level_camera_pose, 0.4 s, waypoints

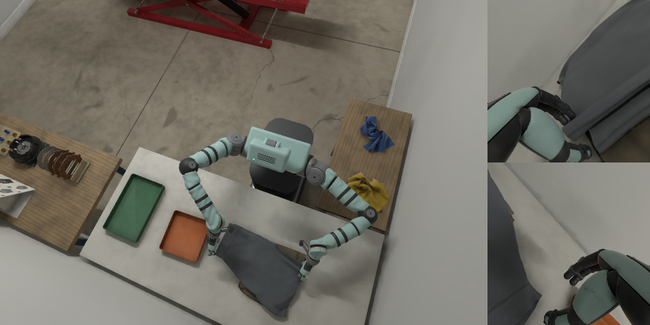R -292 1467 101, -2 100 -5, -38 -5 -93, 48, tips 13 9 104, 17 70 106, 4 70 106. L 145 1528 -16, -7 99 -13, 44 14 89, 40, tips 13 -13 105, 18 -65 106, 3 -65 105. Base. Camera 1580, -9 93 36, 99 10 0
R427867275498600495462495407048t500500500i500500500m500500500 L536882246493599487544514589040t500500500i500500500m500500500 B500500500

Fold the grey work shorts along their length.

L536882246493599487544514589025t500493500i500510500m500507500
